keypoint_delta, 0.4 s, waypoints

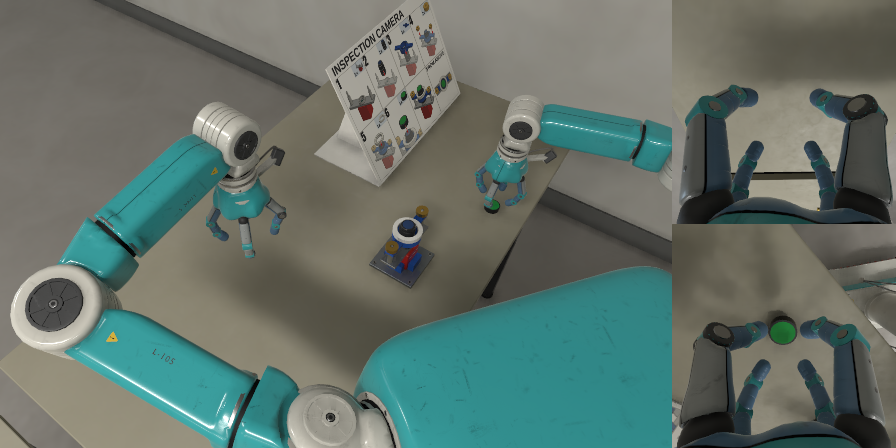R 351 849 756, 0 100 1, -61 0 -79, 46, tips 0 -29 123, 29 0 123, 0 30 123, -29 0 123. L -145 678 522, 0 100 0, 99 0 15, 67, tips 0 40 123, 40 0 123, 0 -41 124, -40 0 123. Camera 897, 0 78 62, 100 0 0

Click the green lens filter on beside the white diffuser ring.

R501503500502501504496501497t500500500i500500500m500500500r500500500 L494499499504501500495500498t500500500i500500500r500500500
